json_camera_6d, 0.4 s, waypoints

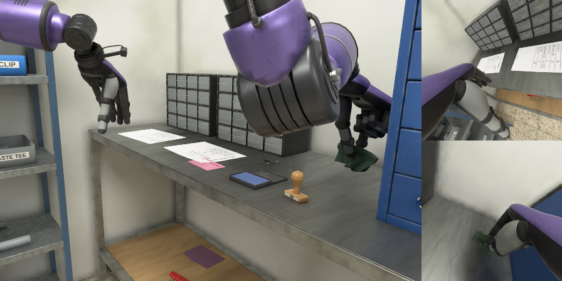R 440 26 982, 1 97 23, 93 -10 35, 0, tips 26 68 216, 29 95 218, 12 80 110, -18 75 98, -39 74 89. L -351 -65 1175, -1 98 22, -11 21 -97, 168, tips 26 19 216, 37 -182 218, 7 -183 219, -22 -184 213, -49 -181 180. Camera 1207, 1 -98 -22
{"right": {"position": [0.440, 0.026, 0.982], "rotation": [-0.367, -0.212, 0.906, 0.930, -0.098, 0.354], "gripper": 0.000, "thumb": [0.026, 0.068, 0.216], "index": [0.029, 0.095, 0.218], "middle": [0.012, 0.080, 0.110], "ring": [-0.018, 0.075, 0.098], "little": [-0.039, 0.074, 0.089]}, "left": {"position": [-0.351, -0.065, 1.175], "rotation": [0.994, 0.038, -0.107, -0.113, 0.214, -0.970], "gripper": 0.168, "thumb": [0.026, 0.019, 0.216], "index": [0.037, -0.182, 0.218], "middle": [0.007, -0.183, 0.219], "ring": [-0.022, -0.184, 0.213], "little": [-0.049, -0.181, 0.180]}}

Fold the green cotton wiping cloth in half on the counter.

{"right": {"position": [0.438, 0.009, 0.975], "rotation": [-0.235, -0.210, 0.949, 0.971, -0.101, 0.218], "gripper": 0.000, "thumb": [0.028, 0.085, 0.210], "index": [0.031, 0.079, 0.212], "middle": [0.012, 0.079, 0.109], "ring": [-0.017, 0.075, 0.098], "little": [-0.038, 0.074, 0.089]}, "left": {"position": [-0.351, -0.064, 1.175], "rotation": [0.993, 0.038, -0.108, -0.113, 0.215, -0.970], "gripper": 0.168, "thumb": [0.026, 0.019, 0.216], "index": [0.037, -0.182, 0.218], "middle": [0.007, -0.183, 0.219], "ring": [-0.022, -0.184, 0.213], "little": [-0.049, -0.181, 0.180]}}
